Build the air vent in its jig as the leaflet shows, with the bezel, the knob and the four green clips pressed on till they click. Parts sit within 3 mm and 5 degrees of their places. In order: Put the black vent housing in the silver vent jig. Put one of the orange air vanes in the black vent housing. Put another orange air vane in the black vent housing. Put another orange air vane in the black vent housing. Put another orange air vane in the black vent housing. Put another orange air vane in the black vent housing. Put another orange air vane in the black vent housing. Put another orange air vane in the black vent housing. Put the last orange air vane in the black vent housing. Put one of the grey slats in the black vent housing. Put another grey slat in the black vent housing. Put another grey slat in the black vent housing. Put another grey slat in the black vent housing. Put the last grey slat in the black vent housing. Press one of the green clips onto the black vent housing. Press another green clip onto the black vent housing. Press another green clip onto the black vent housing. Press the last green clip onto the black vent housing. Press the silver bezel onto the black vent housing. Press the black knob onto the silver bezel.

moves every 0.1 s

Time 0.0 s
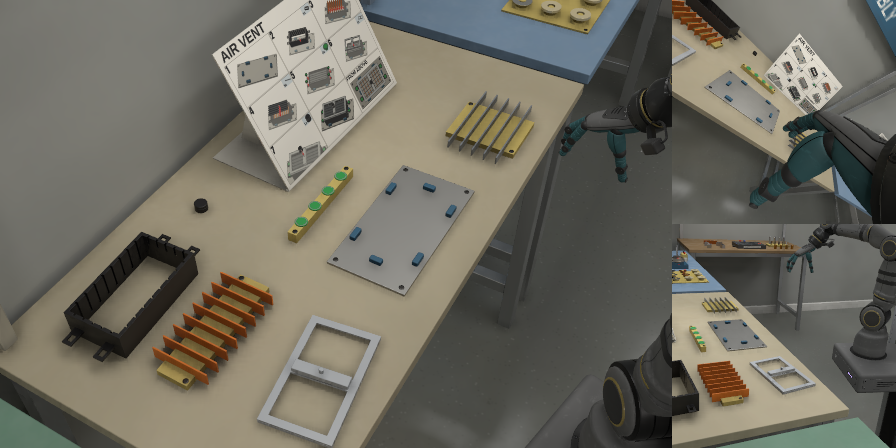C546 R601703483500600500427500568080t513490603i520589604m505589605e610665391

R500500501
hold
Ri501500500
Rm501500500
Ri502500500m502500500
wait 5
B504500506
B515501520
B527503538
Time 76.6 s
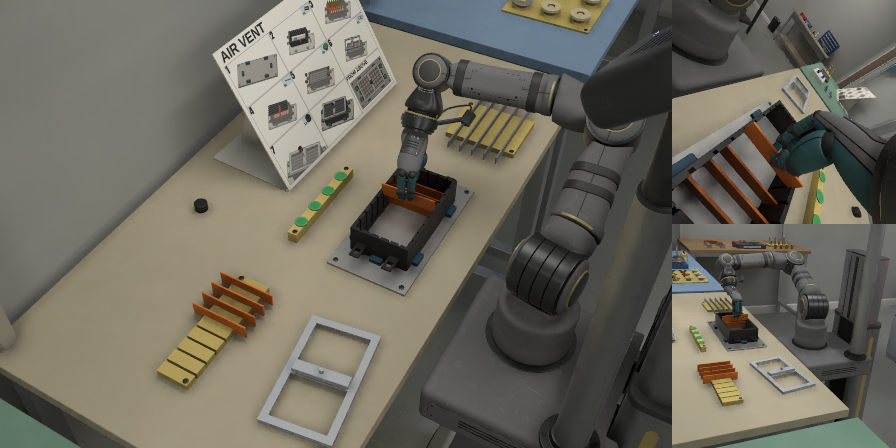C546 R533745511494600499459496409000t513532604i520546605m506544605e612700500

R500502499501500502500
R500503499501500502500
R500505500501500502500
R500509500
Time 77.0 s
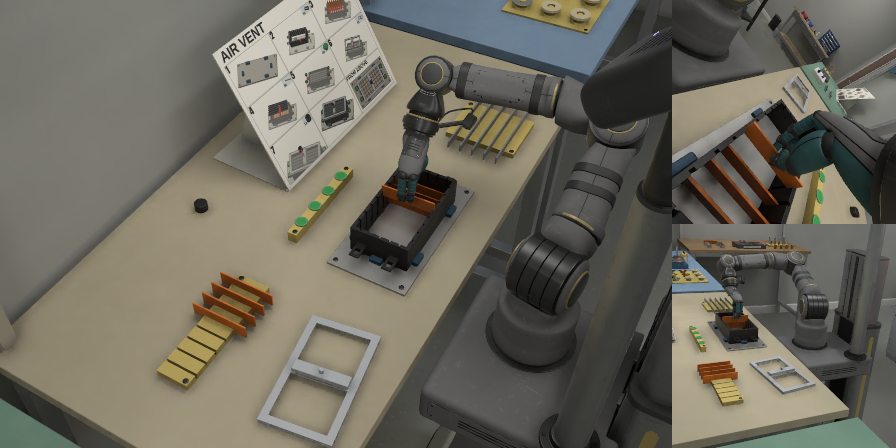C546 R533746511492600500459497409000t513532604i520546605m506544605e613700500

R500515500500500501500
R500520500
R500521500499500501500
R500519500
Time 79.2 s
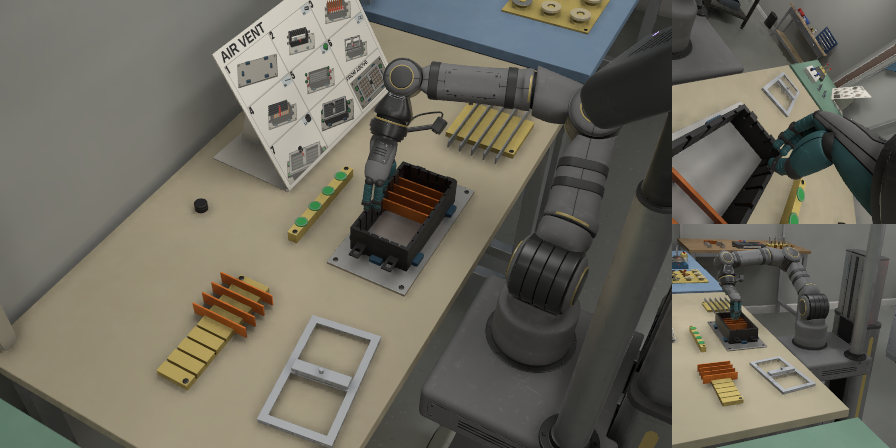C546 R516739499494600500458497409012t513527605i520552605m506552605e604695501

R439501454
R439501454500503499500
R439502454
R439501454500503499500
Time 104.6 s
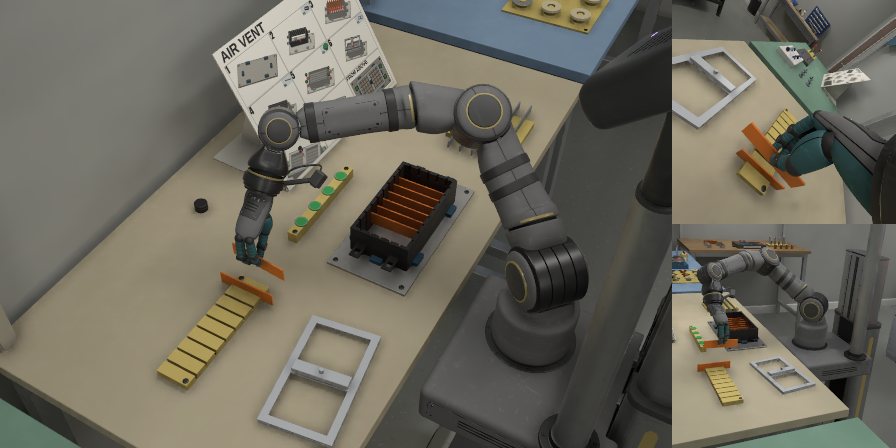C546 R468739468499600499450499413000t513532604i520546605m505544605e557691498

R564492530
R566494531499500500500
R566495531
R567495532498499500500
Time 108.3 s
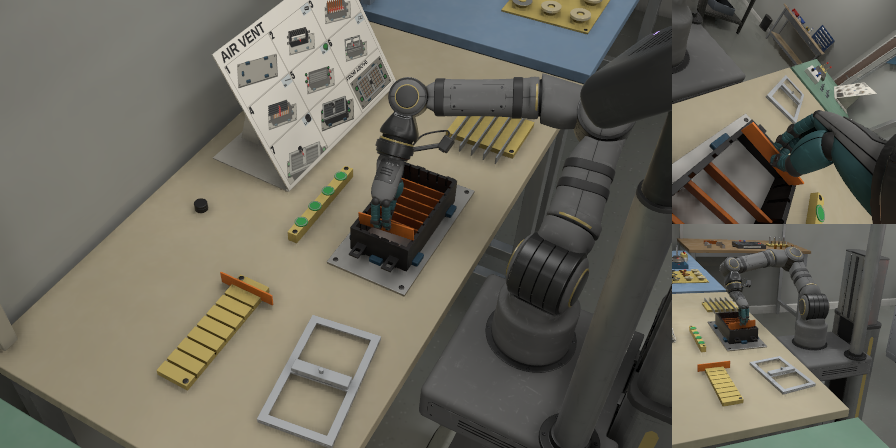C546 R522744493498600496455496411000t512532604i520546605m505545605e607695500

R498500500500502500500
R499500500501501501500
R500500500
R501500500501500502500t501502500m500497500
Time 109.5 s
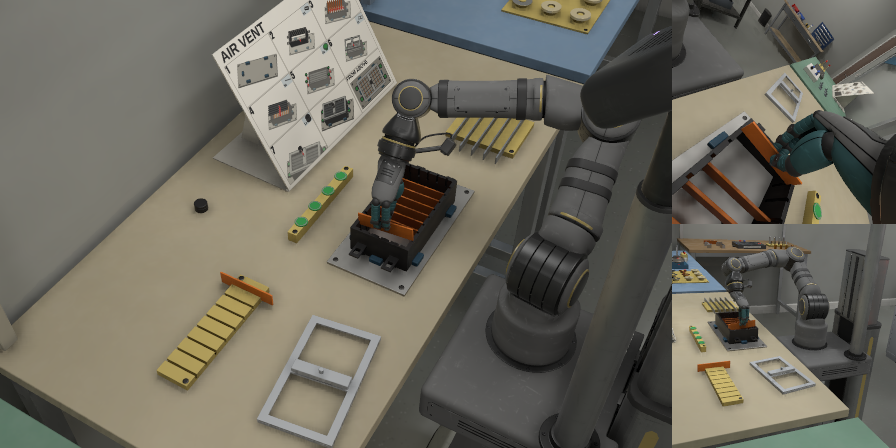C546 R522744493496600498454496412000t513532604i520545605m506544606e609695499

R498500500500502501500
R499500500501501502500
R501499499502500504500
R502499499503500505500
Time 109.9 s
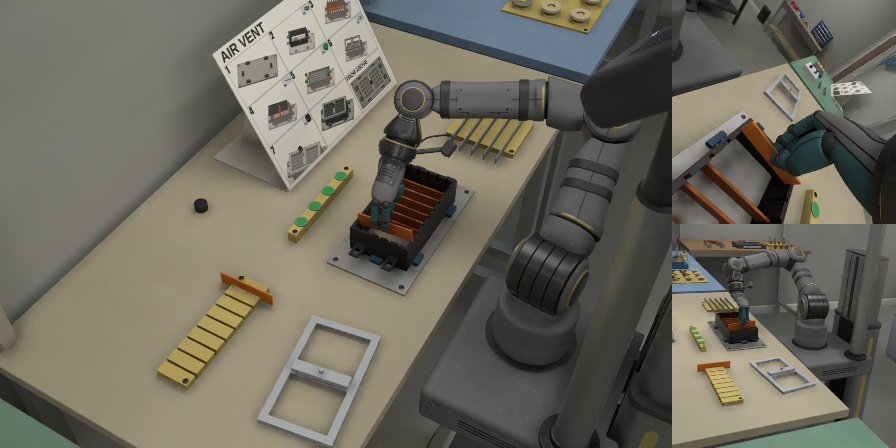C546 R521744493494600499453496412000t513533604i520545605m506543605e609695499

R503498499503500506500
hold
hold
R500500500501500501500
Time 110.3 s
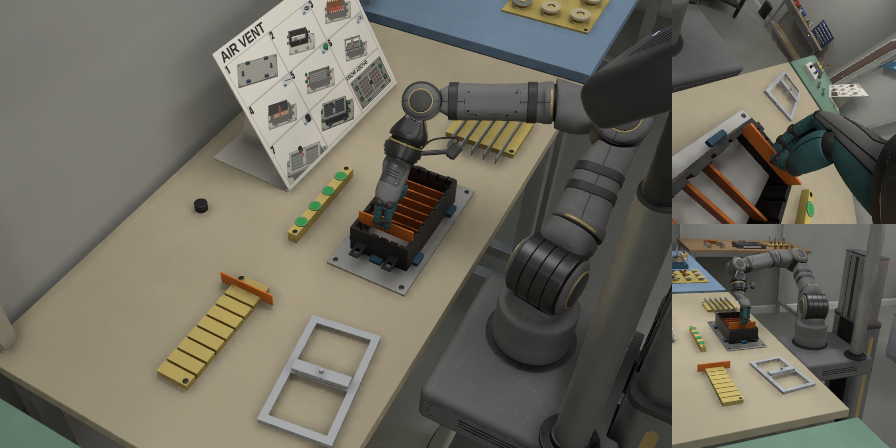C546 R522744493489599501453496412000t513533604i520545605m506543605e612696497

hold
hold
hold
R499501500
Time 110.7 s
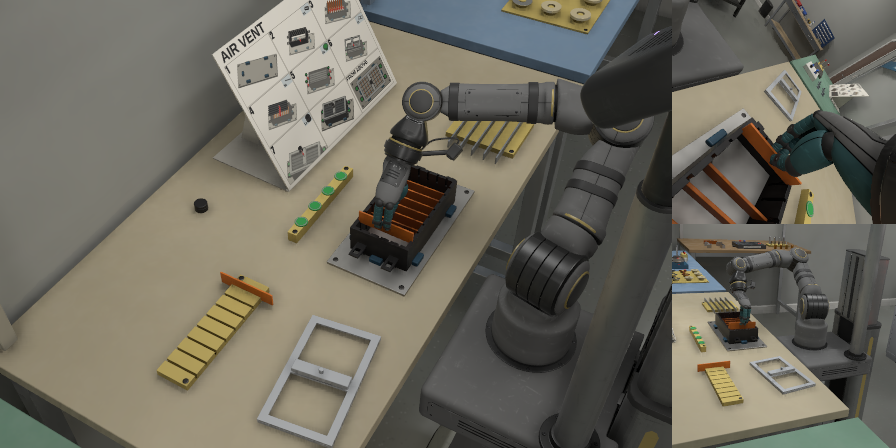C546 R522744493488599502453496412000t513533604i520545605m506544605e613696497

R499502500501499499500
R499504500
R499505500500499499500
R499505501497499501500
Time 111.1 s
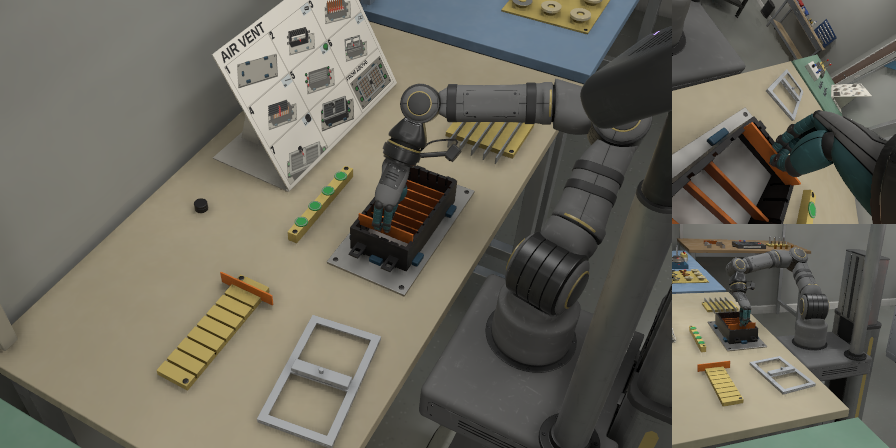C546 R522745492489599502454497411000t513532604i520545605m506544606e612696497

R499505501495499502500
R500504502493499503500
R500504501493499503500
R500503501492499504500
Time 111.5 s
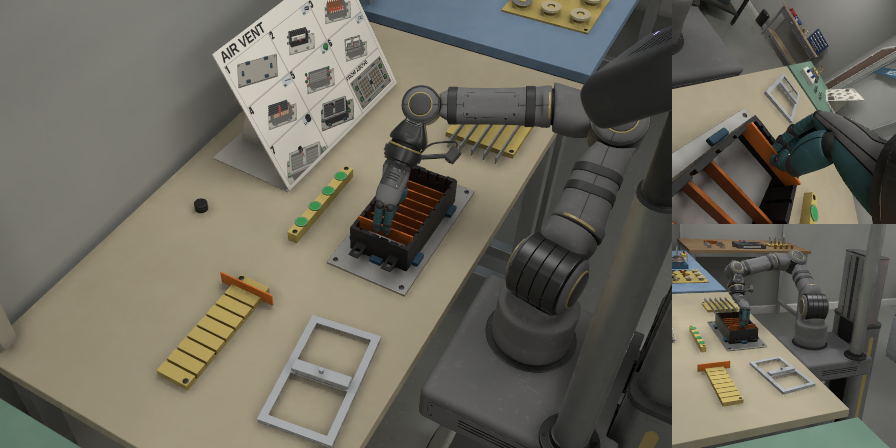C546 R522747493486599495455489411000t513532604i520545605m506544606e613699499

R500503501492499504500
R500503502492499504500
R500503502492499504500
R500504501493499504500
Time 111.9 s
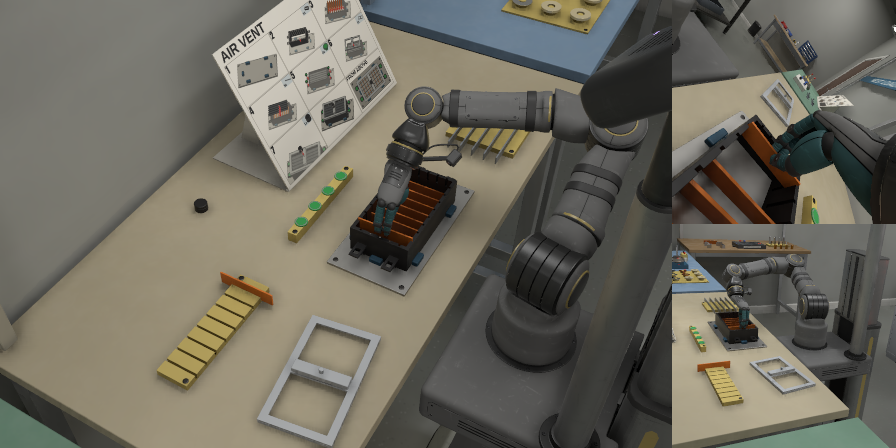C546 R522748493481597486457479412000t513532604i520545605m506544606e614703501

R500504501493499504500
R500504501493499503500
R500503501492499503500
R500503502492500504500
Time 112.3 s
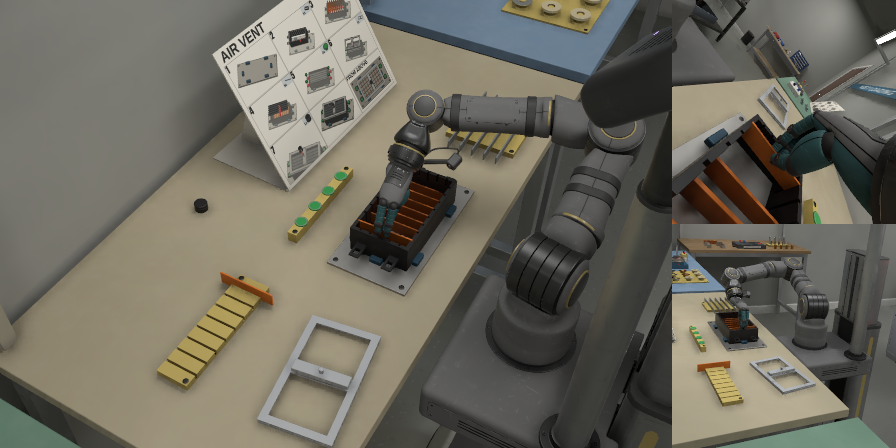C546 R522749493478595478459471414000t513533604i520545605m506543605e615708503

R500503502492500504500
R500504502492499504500
R500504501492499504500
R500503501493499503500
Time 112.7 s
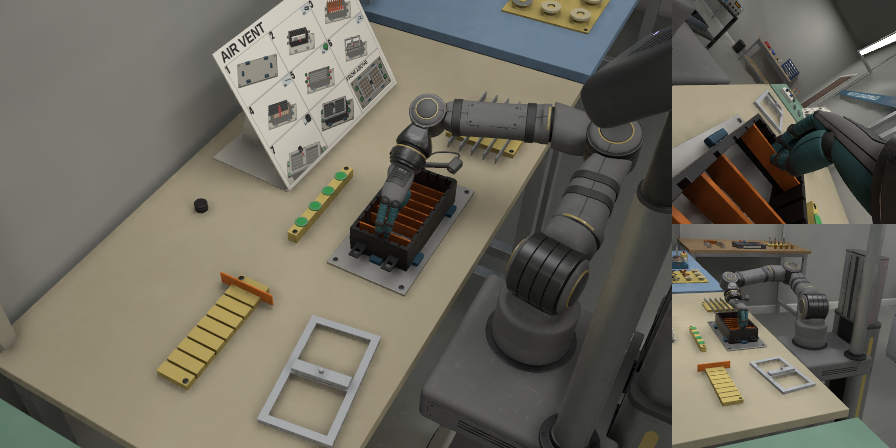C546 R522750493473592470461461416000t513533604i520545605m506543605e615712504

R500503501494499503500t500502500m500499499
Rt500501500m500499500
R500501501t500500499i500501500m500500499
R500500501t500499500m500501500
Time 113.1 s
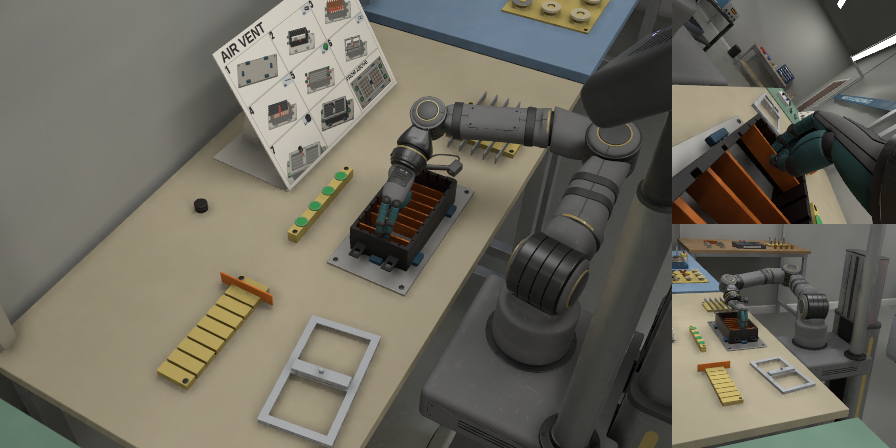C546 R522750493472590466462457418001t513532604i520546605m506545606e616715505

Rt500499500i500502500m500502500
Rt500499500m500501500
hold
Ri500501500m500503500
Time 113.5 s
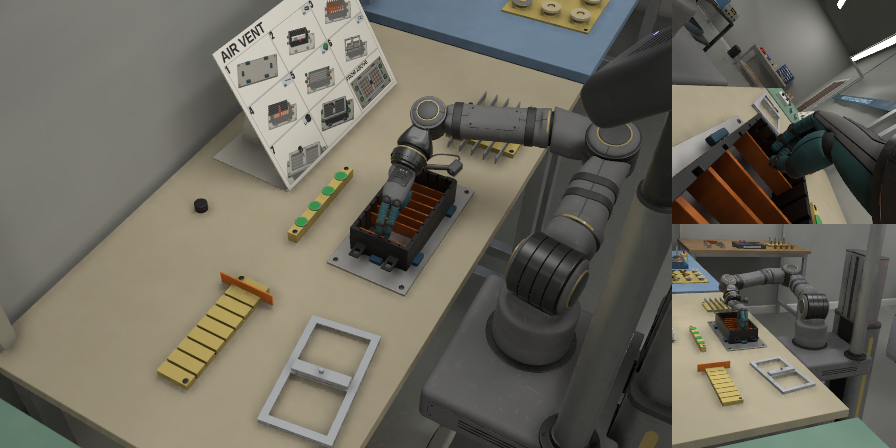C546 R522750493472590466462457418003t513531604i520548605m506546606e616715505

Ri500501500m500504500
R500499500t500499500i500501500
R500494500
R500488500i500501500m499501500
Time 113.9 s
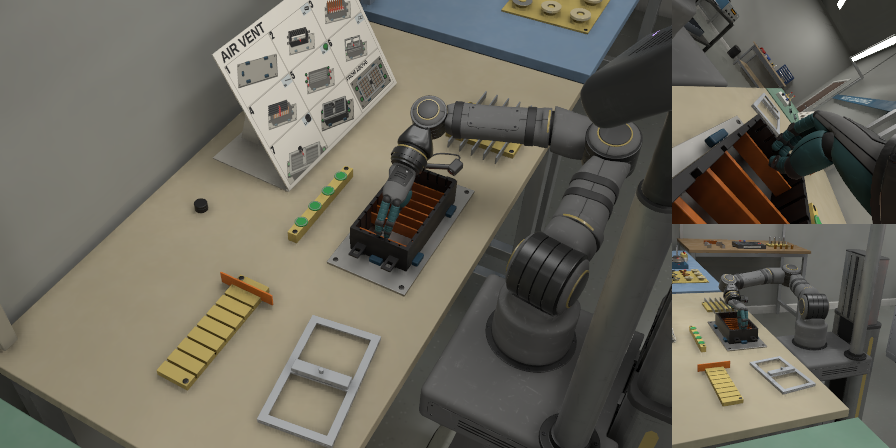C546 R522749493472590466462457418007t513530604i520549605m506550605e616715505

R499485500
R499486500t500500501
R499490500
hold
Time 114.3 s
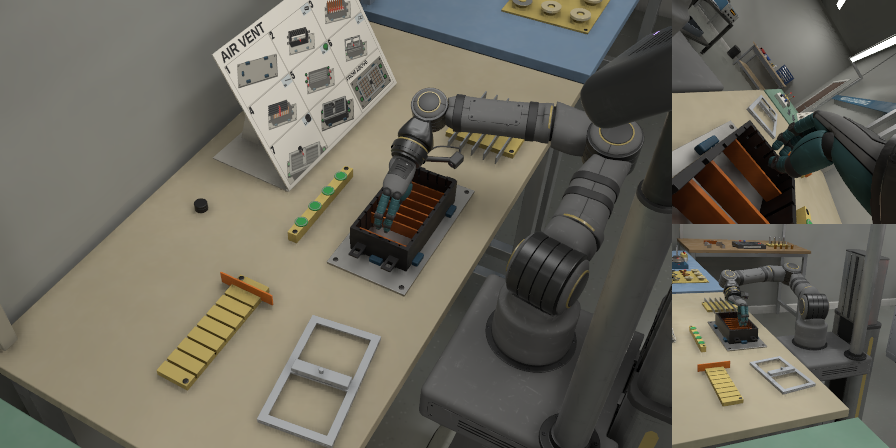C546 R522745493472590466462457418007t513529605i520549605m505550605e615713505

R500496501
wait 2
Rt500499500
R499500500
hold
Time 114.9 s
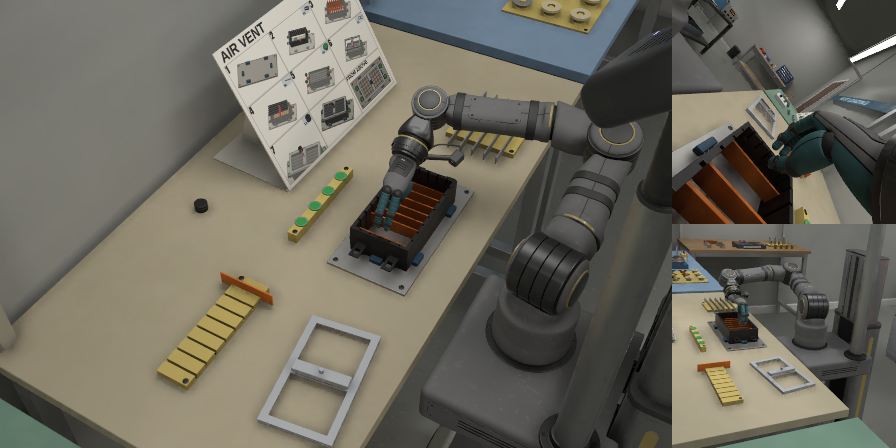C546 R522745493472590466462457418008t513529605i520549605m505550605e616713505

hold
R499493500
R497486499501500499500t500498500i500502500m500502500
R484483493503501498500
R469486487505501495500
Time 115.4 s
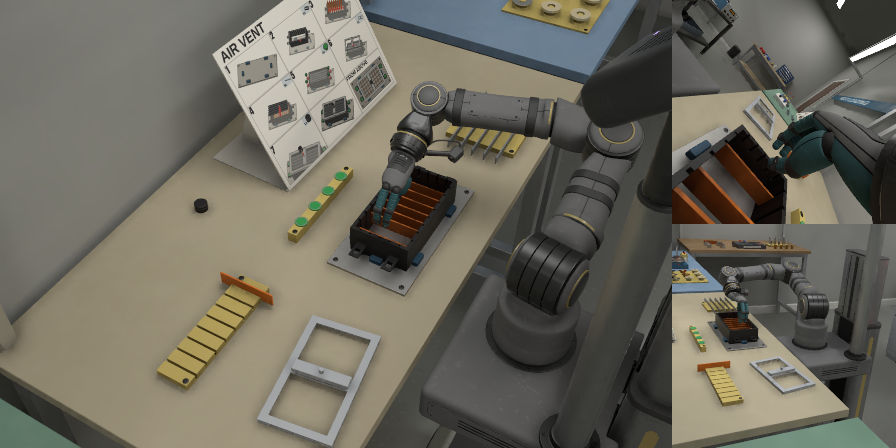C546 R521742493472590467462458418011t513527605i520551605m505551605e614711505

R453491480507502493500
R442496476509502492500
R436499473510502492500
R434500471511502492500
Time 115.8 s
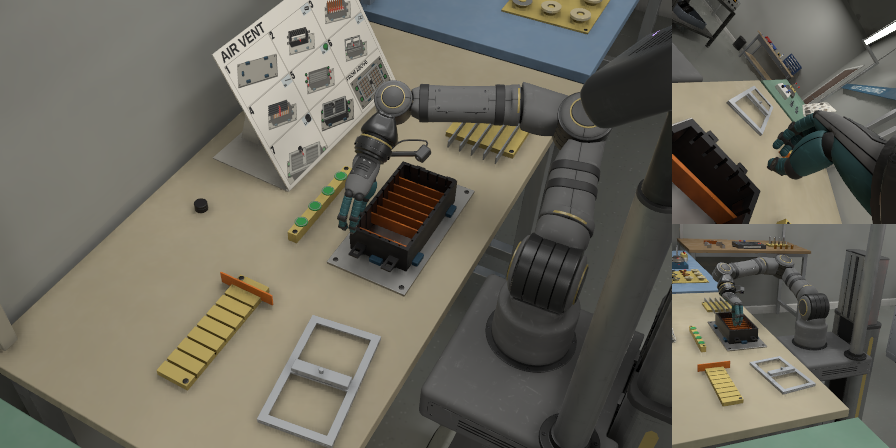C546 R505740487480595475457469415012t513527605i520551605m505551605e599703508

R433501471511503491500
R433501471511503491500
R433501471511503492500
R434501471511503492500
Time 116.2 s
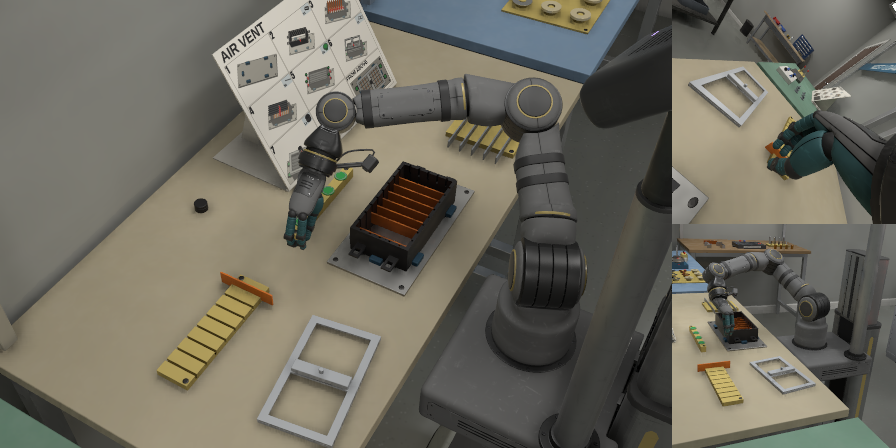C546 R487740479489598485453482413012t513527605i520551605m505551605e576695506

R436505472511503492500
R440512474511502493500
R455523481508502495500
R472532488505501497500
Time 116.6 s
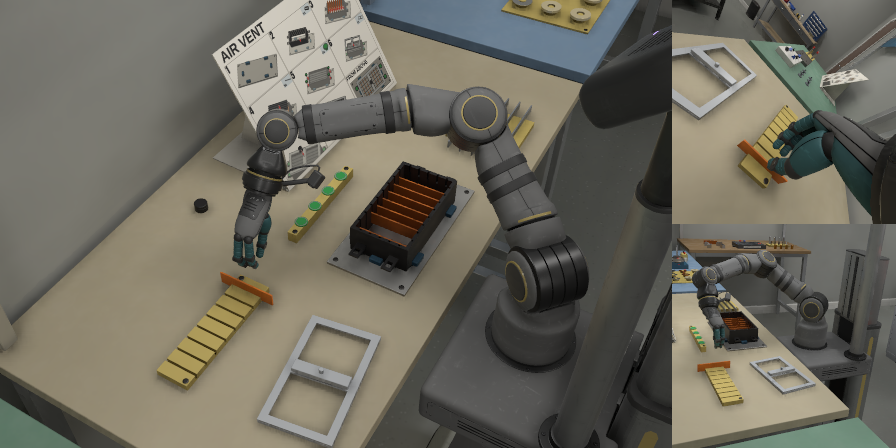C546 R465744471499600497450497413012t513527605i520551605m505551605e555695499

R487535495503501499500e484515500
R495533499
R499526500
R500520500
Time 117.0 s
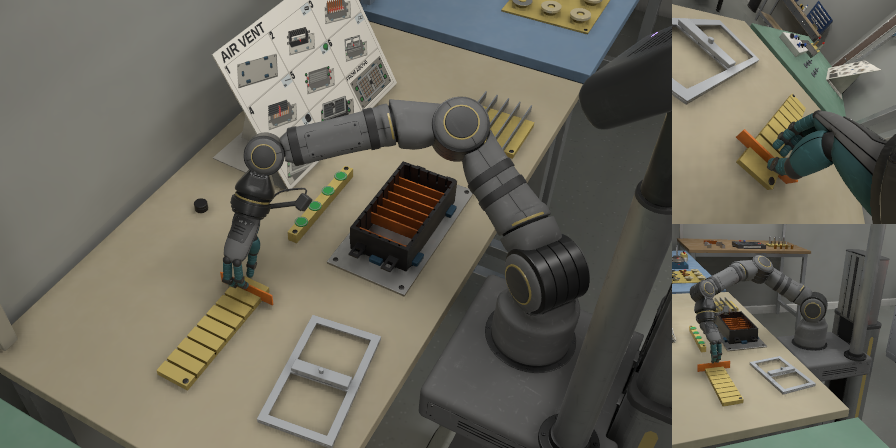C546 R462754469500600500450500414012t513527605i520551605m505551605e550699499

hold
R501506501
R500502501
hold
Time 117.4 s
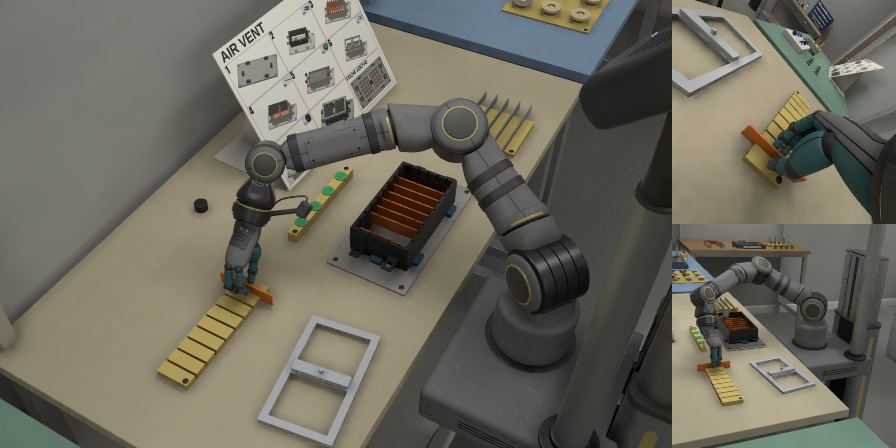C546 R462757469500600500450500414012t513527605i520551605m505551605e550700499

hold
hold
Rt500504500i500498500m500497500
Rt500507500i500496500m500495500
Ri500496500
